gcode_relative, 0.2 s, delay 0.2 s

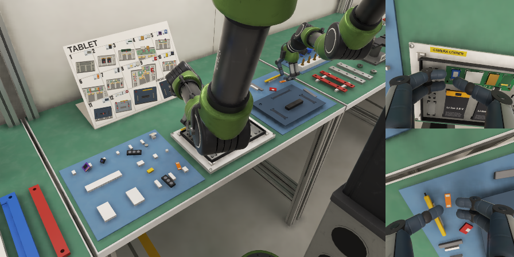R 537 -545 25, -1 0 -100, -98 20 1, 20, tips 0 -19 130, 12 18 131, -12 18 131. L 476 -12 33, 0 1 -100, 4 -100 -1, 10, tips 0 14 128, 12 -14 130, -12 -14 130. Base. Camera -180 516 722, 61 -47 -64, -60 -80 2

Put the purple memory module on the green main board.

T1 G91 G1 X0.0 Y0.0 Z0.0 A0.0 B0.0 C0.0 S20.0
T2 G91 G1 X8.3 Y50.6 Z0.7 A1.6 B0.5 C12.1 S43.6
T2 M100 (thumb) 0.0 2.8 0.2
T2 M100 (index) 0.0 -2.2 0.0
T2 M100 (middle) 0.0 -2.2 0.0
